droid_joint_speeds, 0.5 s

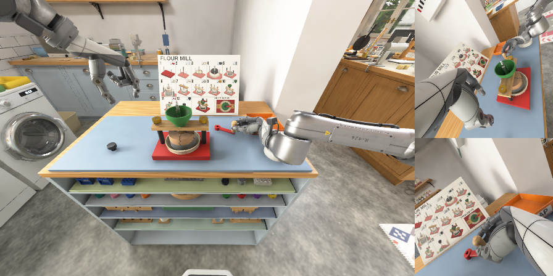R joints 63 71 -56 132 -159 57 -26, 618 -114 61, 49 80 -34, 85 -52 0, 16, tips 15 32 134, 26 65 135, 7 62 135, -11 47 60. L joints 122 92 -90 124 118 -60 12, 526 251 223, 0 0 -100, -71 71 0, 31, tips 13 -18 134, 16 -83 136, 7 -47 80, -11 -44 71. Torso joints 554. Camera 140 2 383, 77 1 -63, 2 -100 0

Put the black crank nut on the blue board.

[-0.01, -0.01, 0.00, -0.01, -0.01, 0.00, 0.00, 0.99, 0.000, 0.000, 0.000, 0.000, 0.000, 0.000, 0.000, 0.000, 0.000, 0.000, 0.000, 0.000, 0.00, 0.00, 0.00, 0.00, 0.00, 0.00, 0.00, 0.71, 0.000, 0.000, 0.000, 0.000, 0.000, 0.000, 0.000, 0.000, 0.000, 0.000, 0.000, 0.000, 0.000]
